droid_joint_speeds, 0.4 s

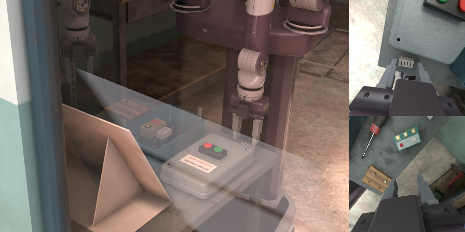R joints 21 27 39 74 0 40 -60, 462 -343 147, 0 0 -100, 63 -78 0, 47. L joints -8 42 22 111 -3 5 7, 383 143 50, 0 0 -100, -6 -100 0, 46. Torso joints 712. Base. Camera 1707 577 827, -79 -39 -46, -45 89 2

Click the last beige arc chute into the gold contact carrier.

[0.00, 0.00, 0.00, 0.00, 0.00, 0.00, 0.00, 0.50, 0.01, 0.15, 0.10, -0.14, -0.12, -0.11, 0.11, 0.51, 0.000, 0.000, 0.000, 0.000]
